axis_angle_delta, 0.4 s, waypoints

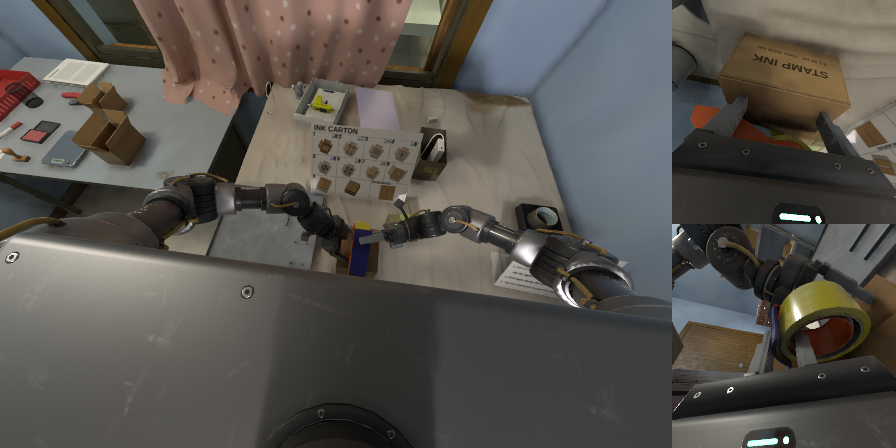R 364 -41 223, -29 94 -19, 55 0 -84, 26. L 376 9 122, 0 -47 -88, 100 0 0, 96. Base. Camera 109 8 874, 41 6 -91, 14 -99 0

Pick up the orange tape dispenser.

right position: -0.2 0.0 -1.7; rotation: -0.20 -0.16 -0.97 0.1; gripper: 0.0
left position: 0.0 0.1 -0.4; rotation: 0.94 0.24 0.24 0.3; gripper: 9.7
base: 0.0 0.0 0.0
